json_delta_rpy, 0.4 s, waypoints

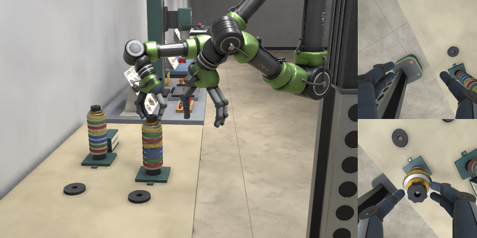R 576 45 242, 0 0 -100, 87 -48 0, 50, tips 0 -34 146, 12 33 146, -12 33 146. L 381 357 332, 0 -1 -100, 84 -55 0, 90, tips 0 54 145, 12 -53 146, -12 -53 147. Base. Camera 355 1358 631, 9 -95 -29, -100 -9 -1

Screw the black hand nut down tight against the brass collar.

{"right": {"position": {"x": -0.1, "y": -0.3, "z": -0.3}, "rotation": {"roll": -0.2, "pitch": 0.1, "yaw": 0.2}, "grip": 0.30, "thumb": {"thumb_x": 0.0, "thumb_y": 7.5, "thumb_z": -0.5}, "index": {"index_x": 0.0, "index_y": -6.0, "index_z": 0.4}, "middle": {"middle_x": 0.0, "middle_y": -5.5, "middle_z": 0.4}}, "left": {"position": {"x": 0.0, "y": -0.3, "z": 0.1}, "thumb": {"thumb_x": 0.0, "thumb_y": -0.3, "thumb_z": 0.0}, "index": {"index_x": 0.0, "index_y": 0.3, "index_z": 0.0}, "middle": {"middle_x": 0.0, "middle_y": 0.3, "middle_z": 0.0}}}
